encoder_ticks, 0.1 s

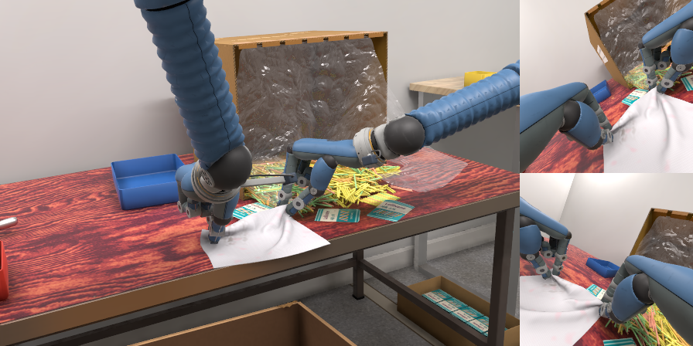R joints 56 -2 81 74 -14 45 -80, 661 329 40, 33 38 -86, 80 38 47, 0, tips 26 58 199, 31 82 200, 11 72 101, -19 69 90. L joints 107 59 8 106 -45 46 -23, 615 535 36, 38 -3 -93, -92 7 -38, 0, tips 25 -60 199, 31 -85 201, 11 -71 104, -19 -68 92. Torso joints 342. Camera -400 870 473, 87 -39 -29, -42 -90 -6
2685,2031,2964,2892,1892,2562,1143,0,26,58,199,31,82,200,11,72,101,-19,69,90,3261,2719,2135,3252,1533,2571,1785,0,25,-60,199,31,-85,201,11,-71,104,-19,-68,92,342

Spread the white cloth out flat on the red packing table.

2686,2031,2964,2892,1892,2562,1144,0,27,71,195,33,72,196,11,72,101,-19,68,90,3337,2639,2081,3249,1669,2435,1771,0,27,-69,196,32,-76,198,11,-71,104,-19,-68,93,342
